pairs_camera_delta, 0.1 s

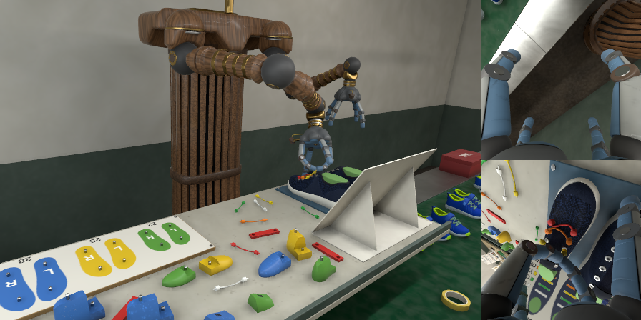R 301 43 1385, -5 97 -26, 98 9 15, 0, tips 0 -8 163, 136 0 166, 0 9 163, -131 0 169. L 544 -205 1824, -5 95 31, -79 15 -60, 195, tips 0 110 179, 110 0 179, 0 -110 179, -110 0 179. Base. Camera 557, 4 -95 -31

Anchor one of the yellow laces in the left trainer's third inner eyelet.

R: position x=-1 y=+4 z=+0 thumb thumb_x=+0 thumb_y=+2 thumb_z=-2 index index_x=+1 index_y=+0 index_z=-1 middle middle_x=+0 middle_y=-4 middle_z=-3 ring ring_x=+1 ring_y=+0 ring_z=+1 | L: position x=+0 y=+0 z=+0 | base forward=+0 left=+0 turn_left=+0.0
